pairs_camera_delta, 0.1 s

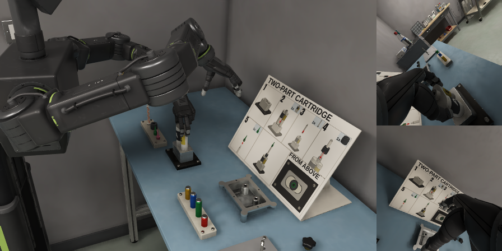R 94 -98 1099, 0 87 50, 99 -6 11, 81, tips 13 -10 103, 18 89 104, 3 89 105, -11 90 102, -24 88 86. L -24 14 1283, 3 88 48, -34 -44 83, 50, tips 13 -6 104, 21 -66 105, 5 -71 105, -8 -36 47, -18 -35 43. Camera 772, 0 -87 -50

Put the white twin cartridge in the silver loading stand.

R: position x=+0 y=+0 z=+0 rotation rx=+0.1 ry=+0.0 rz=-0.1 | L: position x=+0 y=+4 z=+3 rotation rx=+0.0 ry=+0.0 rz=-0.1 grip=-15 thumb thumb_x=+1 thumb_y=-18 thumb_z=-2 index index_x=-2 index_y=+8 index_z=-1 middle middle_x=+0 middle_y=+11 middle_z=-2 ring ring_x=+0 ring_y=+1 ring_z=+0 little little_x=+1 little_y=+1 little_z=+1
